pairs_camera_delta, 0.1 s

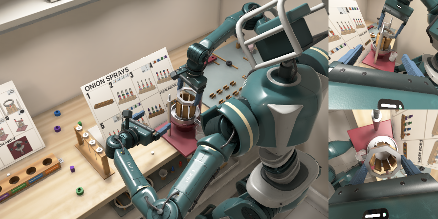R 94 -55 1352, -11 68 73, -65 -60 46, 87. L -35 39 1236, 58 -39 72, 81 37 -45, 109. Base. Camera 1057, -3 -74 -67

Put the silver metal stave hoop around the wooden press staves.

R: position x=+0 y=+2 z=+4 grip=-7 | L: position x=+0 y=+0 z=+0 | base forward=+0 left=+0 turn_left=+0.0
